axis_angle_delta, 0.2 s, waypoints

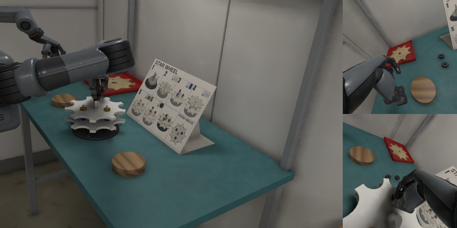R 502 28 999, -1 0 -100, 82 57 -1, 24, tips 17 27 123, 25 67 124, 6 68 124, -14 43 56. L 464 340 1069, 4 -13 -99, -97 -25 -1, 21, tips 17 -21 107, 26 -72 109, 6 -44 75, -13 -41 66. Base. Camera -215 -1130 1539, 65 64 -41, 72 -68 9

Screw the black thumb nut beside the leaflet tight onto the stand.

right position: 0.1 0.1 -0.2; rotation: -0.02 0.00 -1.00 24.5; gripper: 0.9; thumb: 0.2 2.5 -0.8; index: -0.1 -1.3 -0.3; middle: 0.0 -1.2 -0.4; ring: 0.0 0.0 0.0
left position: 0.1 0.1 -0.1; rotation: -0.86 0.50 -0.06 0.1; gripper: 2.1; thumb: 0.0 0.1 0.0; index: 0.0 -0.1 0.0; middle: 0.0 0.0 0.0; ring: 0.0 0.0 -0.1
base: 0.0 0.0 0.0
